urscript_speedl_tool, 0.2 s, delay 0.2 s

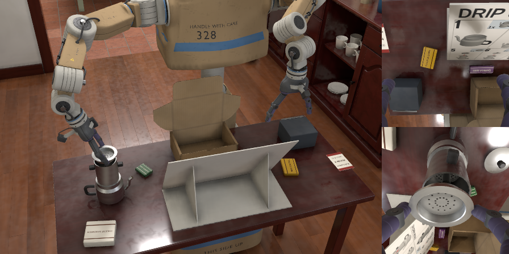R -285 884 1028, 36 93 11, -31 0 95, 76, tips 0 -52 146, 0 41 146. L 322 792 1108, 0 100 0, -96 0 -28, 126, tips 0 75 146, 0 -74 147. Base. Camera 1091, 0 61 80, 100 0 0

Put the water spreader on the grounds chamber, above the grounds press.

speedl(in_tool([0.000, 0.000, 0.000, 0.00, 0.00, 0.00]), a=5) # right
rq_move(131) # right
set_thumb([0.000, 0.000, 0.000]) # right
set_index([0.000, 0.000, 0.000]) # right
speedl(in_tool([0.000, 0.000, 0.000, 0.00, 0.00, 0.00]), a=5) # left
rq_move(0) # left
set_thumb([0.000, 0.000, 0.000]) # left
set_index([0.000, 0.000, 0.000]) # left
set_base([0.000, 0.000, 0.00])
